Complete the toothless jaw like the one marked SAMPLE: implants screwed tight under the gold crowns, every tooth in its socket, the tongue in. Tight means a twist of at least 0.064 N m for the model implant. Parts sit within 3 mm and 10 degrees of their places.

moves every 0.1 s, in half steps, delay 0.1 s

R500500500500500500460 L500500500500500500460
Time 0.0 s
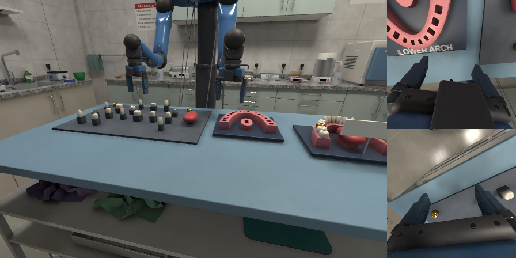C523 R428545481500600500587500450094e444509556 L537546435500600500413500550094e544513511

R490498497500488500460 L487500498500494500460
R476494492500470500460 L466498492500484500460
R455490486500448500460 L438498486500472500500
R435488480500426500460 L411500482500462500500
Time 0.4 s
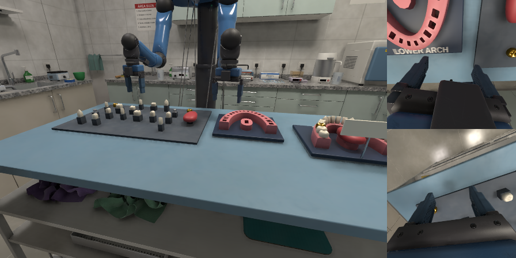C523 R422544479500600500596500471057e442507554 L530546433500600500408500539080e541512509

R419486481500412500469 L391496485500454500460
R414486485500404500500 L383490492502450501460
R412488491500400500500 L382484500499450502500
R410494497499398502500 L382480510499448502500
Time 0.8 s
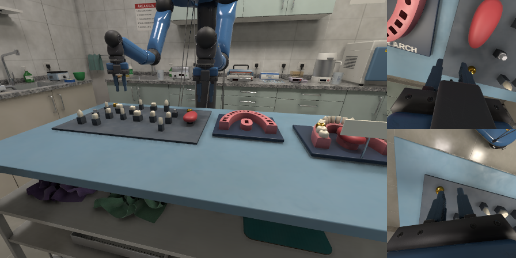C523 R403542476501600500591499542026e433502548 L504544431501600500400501503025e532508503

R410498502499398502500 L383482519499448502500
R411498508499398502500 L384490527500448500500
R412498513500398500500 L385494536502448501500
R413500519500400500500 L387496542500448503500
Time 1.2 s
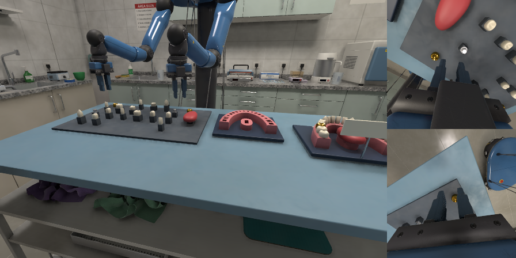C523 R383541478501600500534500594026e423497545 L478541437501600500407501463025e520504502

R415498526499402502500 L391498551499446502500
R424498530499406502500 L394500560499446502500
R436498532499418502500 L399500567499448502500
R455498526499440502500 L412498569502450501500
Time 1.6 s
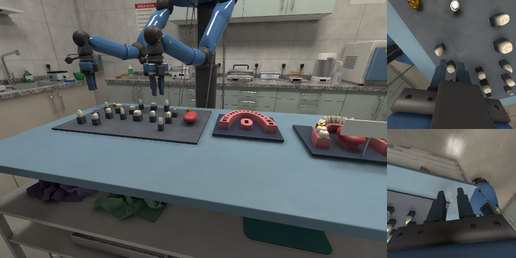C523 R366541484500600500465500594026e415494547 L454542451501600500430500429025e510502505

R474498518500462500500 L430498562502458501500
R490500507 L451500548499470502500
L471500531499480502500
R503498500500500503500 L489498514
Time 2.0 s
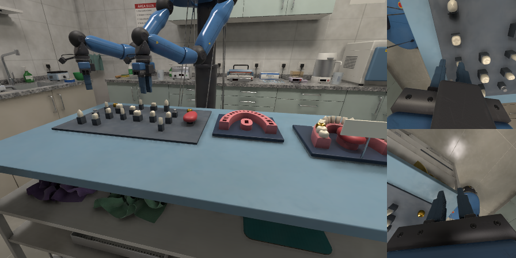C523 R362542486501600500450500587026e413493547 L443542462500600499449500414025e504501509

L498498503502498501500
R502500501500500500500
R500500500
hold
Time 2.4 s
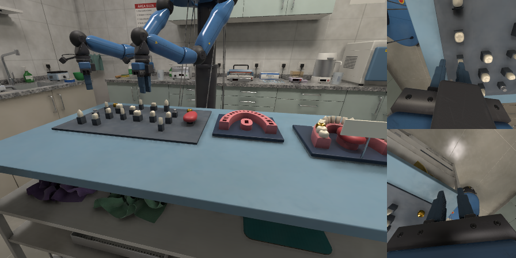C523 R363541486500600500450500587026e413493547 L442541462500600500450500413025e504501509

B501500502
B505502511
B511505526
L504502495 B518508540
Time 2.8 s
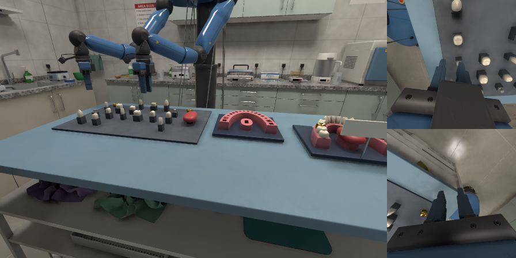C523 R366541479500600499447501585026e415493541 L447541458500600500454500411025e507501507

B523510550
B525511556
B524511556
B522510550
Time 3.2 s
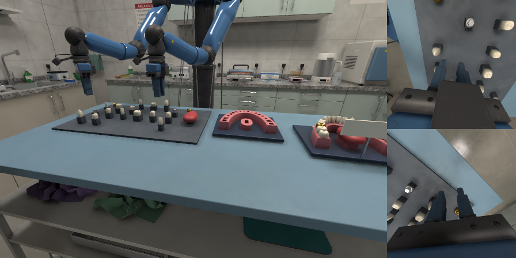C523 R382542448500600500435500576026e420493521 L465542439500600500467500406025e516501498

B517508540
B511505527
B504502512
hold
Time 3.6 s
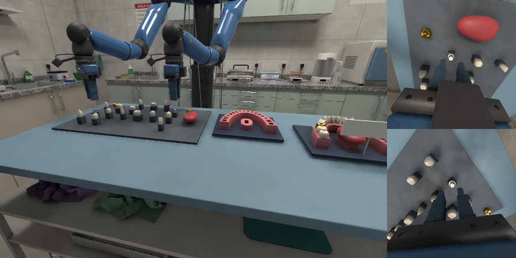C523 R398541428500600500427499569026e428493502 L481542427500600501477500403025e526501491

hold
hold
hold
hold
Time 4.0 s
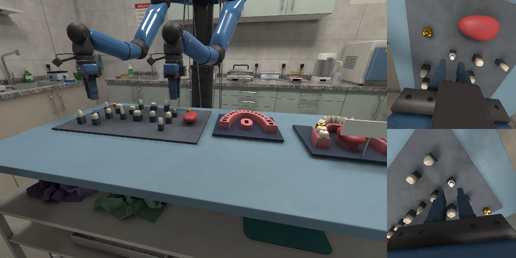C523 R397541429500600500427500569026e428493502 L480541429500600500477500403025e526501491

hold
hold
hold
hold
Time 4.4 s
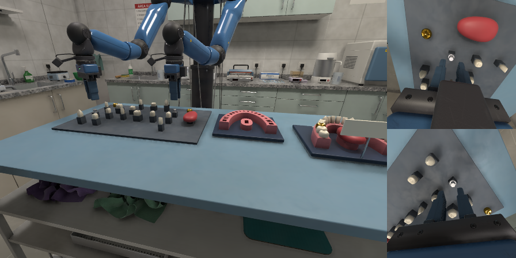C523 R397541428500600500427500569026e428493501 L481541428500600500477500403025e527501491

R496510499 L496510499
R494522498 L494524498
R494534498 L494534498
R496542499 L497540498
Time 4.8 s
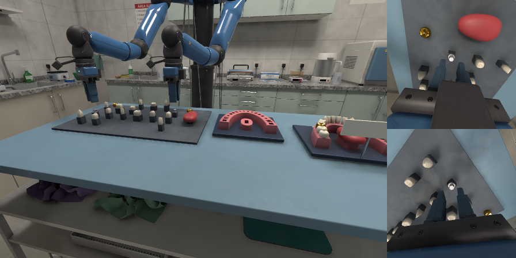C523 R396545428500600500427500569026e428493501 L480545428500600500477500403025e526501491

R497540500 L500538500
R499532502 L500532503
R502520501 L499522502
R502512501 L500512500
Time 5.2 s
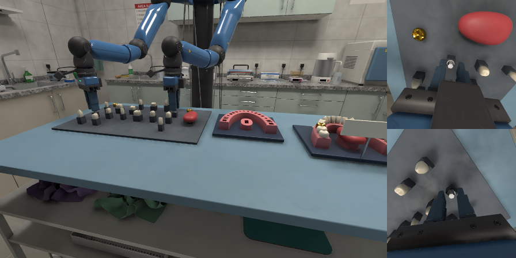C523 R396553428500600500427500569026e428493501 L479553428500600500477500403025e527501492

L500504500
hold
hold
R500500500500498500474 L502500501500500500474
hold
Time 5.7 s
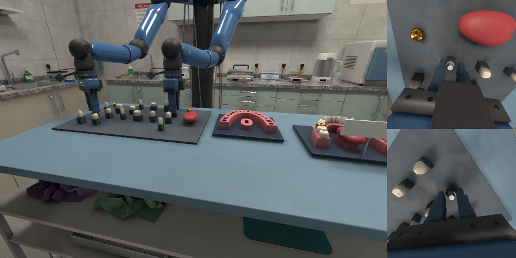C523 R396554428500600500427500569026e428493502 L479554428500600500477500403025e527501492

L500498500
hold
hold
hold
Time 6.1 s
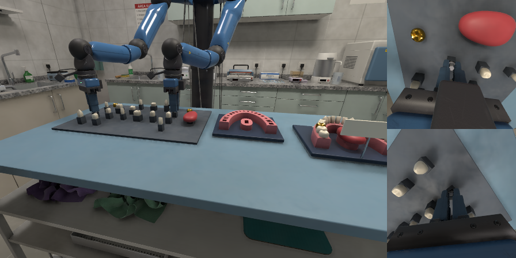C523 R396554428500600500427500568011e428493501 L479554428500600500477500403011e527501492

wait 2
R499488502 L500490500
R500476503 L500478500
R502464501 L500464500
R504456501 L504454498497498500500
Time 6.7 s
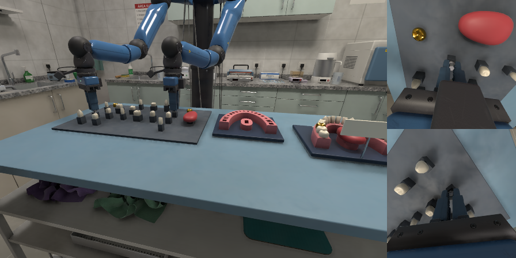C523 R396551428500600500427500568011e428493502 L479551428500600500477500403011e526501492

R523450500500496500500 L520450490500488500500
R547450501500490500500 L542452481501478498500
R576458502501484498500 L567458468500464500500
R600470501501478498500 L589470459500452500500
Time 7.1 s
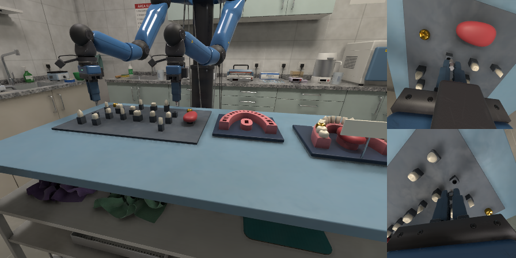C523 R403540428500600499423500564011e433496503 L486540425500600500489500401011e529501489

R617484501500476500500 L605484454500444500500
R626494503500474500500 L613494453500440500500
R628500504501472498500 L615500454500440500500
R628500504501472498500 L615500457500438500500
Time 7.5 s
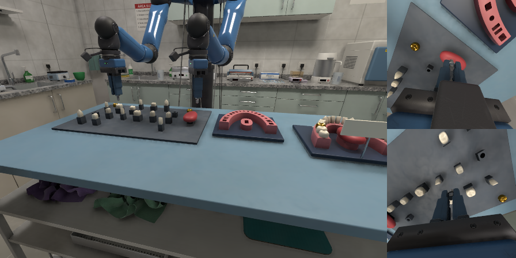C523 R426537428500600499414500551011e442499504 L506537415499600500527500404011e537501486

R626500503500472500500 L616500460501438498500
R628500504500472500500 L617498461500438497500
R628500504501472498500 L619498462498440499500
R626498503501474498500 L618500467500440500500
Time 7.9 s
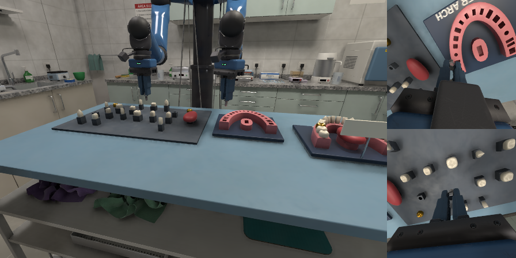C523 R454537429499600500405500531011e454501506 L532537406500600500569500428011e547500481

R626498503498474499500 L609500472500444500500
R628500504498472499500 L595498477498452499500
R628500504501472498500 L571498483498464499500
R624498502501472498500 L546498489498476499500
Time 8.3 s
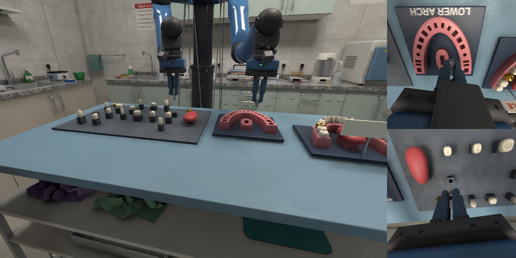C523 R483537429500600500400500510011e465499505 L556537399499600500593501463011e557498477

R613498503498476499500 L522500494501488498500
R600498503498478499500 L506500499
R574498501500484500500
R549498502498490499500
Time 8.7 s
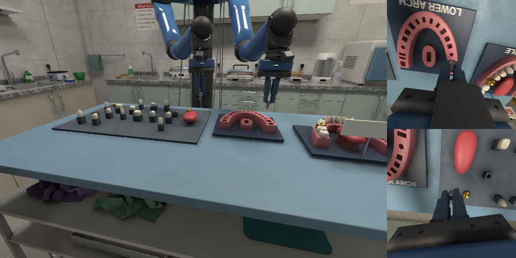C523 R509537430500600500400500490011e478494502 L563537397500600500597500474011e560496475

R523500503500494497500
hold
hold
hold
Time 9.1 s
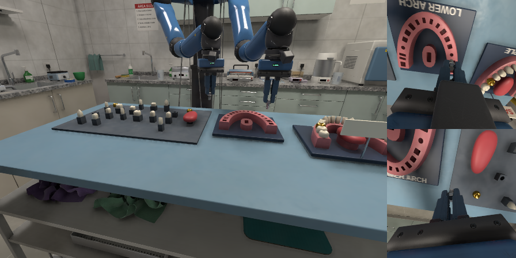C523 R516537430500600500401500485011e481491501 L563537397500600500597500474011e560496475

hold
L502512501
L502526501
L502536501497500500500
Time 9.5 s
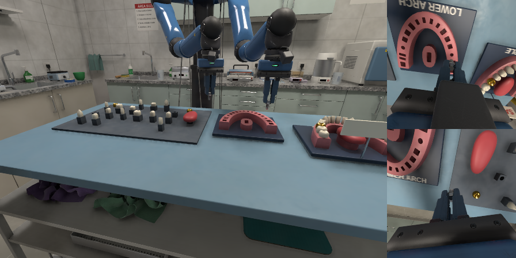C523 R515537430500600500401500485011e481491501 L563538397500600500597500474011e560497475

L500540500497500500500
L500530500
R500498500 L500514500
L500506500
